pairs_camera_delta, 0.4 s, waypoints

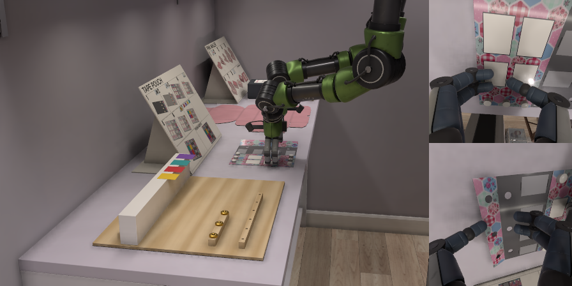R 217 -5 1845, -2 100 10, -21 9 -97, 40, tips 0 -30 130, 12 28 130, -12 28 131. L 184 59 1694, 3 95 30, 21 -29 93, 19, tips 0 18 129, 12 -19 130, -12 -18 130. Base. Camera 562, -3 -96 -29

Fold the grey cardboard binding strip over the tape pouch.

R: position x=-2 y=-8 z=-13 rotation rx=-1.5 ry=-0.1 rz=+0.4 grip=-18 thumb thumb_x=+0 thumb_y=+9 thumb_z=-3 index index_x=+0 index_y=+0 index_z=+0 middle middle_x=+0 middle_y=+0 middle_z=+0 | L: position x=+1 y=+5 z=+1 rotation rx=-0.4 ry=+0.0 rz=-0.1 grip=+11 thumb thumb_x=+0 thumb_y=+11 thumb_z=+6 index index_x=+0 index_y=+0 index_z=+0 middle middle_x=+0 middle_y=+0 middle_z=+0 | base forward=+0 left=+0 turn_left=+0.0
